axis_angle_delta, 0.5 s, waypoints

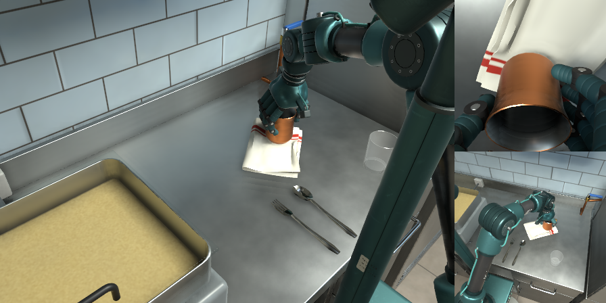R 258 611 70, 9 18 -98, -91 42 -1, 69, tips 0 -46 145, 35 29 146, 12 41 147, -12 40 147, -35 29 146. Camera -486 67 697, 54 55 -64, 73 -68 4

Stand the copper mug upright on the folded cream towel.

position: 0.0 0.0 0.1; rotation: -0.80 0.56 0.22 0.4; gripper: 9.0; thumb: 0.0 -1.2 0.0; index: 0.0 2.1 0.1; middle: 0.0 1.1 0.0; ring: 0.0 1.1 0.0; little: 0.0 2.1 0.1
